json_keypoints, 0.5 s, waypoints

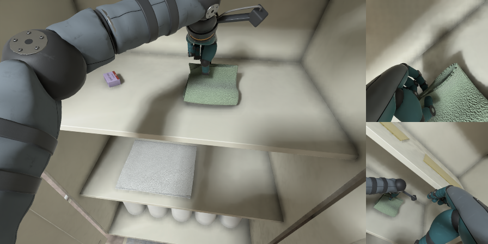R 291 -36 1314, 32 -8 -94, 94 -6 33, 96, tips 15 -12 123, 21 106 124, 4 106 125, -13 107 122, -28 104 102. L 609 9 991, 0 0 -100, -100 3 0, 0, tips 19 -35 107, 20 -52 107, 6 -45 63, -10 -43 56, -22 -42 51. Camera 135 10 1262, 70 9 -71, 13 -99 0
{"right": {"points": [252.0, -26.7, 1427.3, 236.3, -32.1, 1295.1, 345.6, -39.5, 1333.3], "thumb": [14.9, -12.0, 123.1], "index": [21.1, 105.6, 124.2], "middle": [3.9, 106.3, 125.3], "ring": [-12.5, 106.7, 121.6], "little": [-28.2, 104.4, 102.2]}, "left": {"points": [609.6, 9.1, 1110.7, 599.5, 9.5, 990.7, 619.5, 8.9, 990.7], "thumb": [18.7, -34.6, 107.2], "index": [20.1, -51.6, 107.4], "middle": [6.3, -44.9, 62.8], "ring": [-10.5, -42.6, 55.8], "little": [-21.9, -41.6, 50.8]}}

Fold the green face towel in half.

{"right": {"points": [252.2, -26.6, 1427.3, 236.5, -32.0, 1295.1, 345.8, -39.4, 1333.2]}, "left": {"points": [613.5, 9.1, 1106.2, 603.9, 9.5, 986.2, 624.0, 9.0, 986.3], "thumb": [18.5, -45.0, 101.3], "index": [20.8, -43.0, 102.5], "middle": [6.3, -44.9, 62.7], "ring": [-10.1, -42.5, 55.7], "little": [-21.1, -40.7, 51.4]}}
